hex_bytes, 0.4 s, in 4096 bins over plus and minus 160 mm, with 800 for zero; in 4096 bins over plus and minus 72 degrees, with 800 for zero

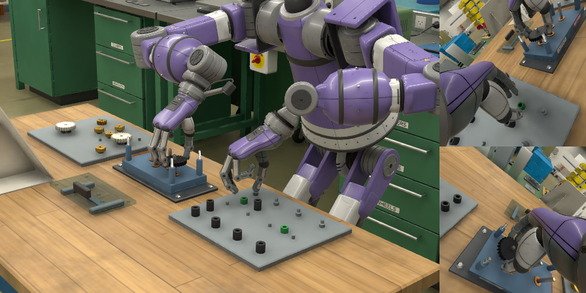R -96 590 1535, 0 100 0, -77 0 -64, 49, tips 15 13 124, 24 77 125, 6 77 125, -10 44 55. L 59 609 1424, -3 100 0, 99 3 16, 31, tips 15 -24 125, 24 -70 126, 6 -70 125, -10 -40 66. Base. Camera 662, 0 34 94, 100 -1 0

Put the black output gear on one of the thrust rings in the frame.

8048018FF800800800A4E800800800800800800800800800800800800800800800800800800AB9800800800800800800800800800800800800800800800
